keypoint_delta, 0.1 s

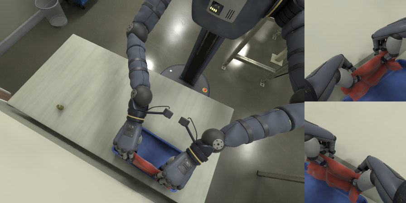R -47 551 -2, -5 82 -58, -35 -55 -75, 0, tips 17 33 124, 17 50 125, 6 45 62, -10 43 56, -22 42 51. L 42 553 -53, -51 82 -26, 57 54 62, 0, tips 18 -36 124, 16 -52 126, 7 -45 63, -10 -43 56, -22 -42 51. Camera 1536, 4 93 36, 100 -5 0

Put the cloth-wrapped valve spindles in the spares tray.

R499507497501500499501500499t502533485i507466479m500499501r500500500l501499501 L498508498499500499499500499t501467484i507534481m500500500r500500500l500500500
